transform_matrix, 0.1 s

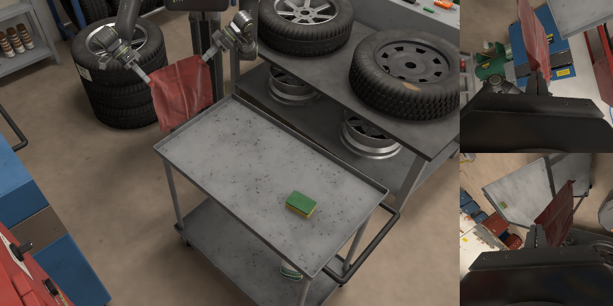R 582 -143 1040, 28 64 -71, -69 -39 -62, 2. L 432 67 1038, 38 -73 -57, 92 29 25, 2. Camera 1772 280 2001, -65 -6 -76, -6 100 -3
right matrix: 0.671 -0.686 0.282 0.582 -0.664 -0.386 0.641 -0.143 -0.330 -0.617 -0.714 1.040; gripper: 0.002
left matrix: 0.018 0.923 0.384 0.432 0.619 0.292 -0.729 0.067 -0.785 0.251 -0.566 1.038; gripper: 0.002

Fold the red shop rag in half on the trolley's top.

right matrix: 0.671 -0.685 0.282 0.586 -0.664 -0.387 0.640 -0.140 -0.330 -0.617 -0.715 1.027; gripper: 0.000
left matrix: 0.016 0.923 0.384 0.433 0.627 0.290 -0.723 0.068 -0.779 0.253 -0.574 1.025; gripper: 0.004
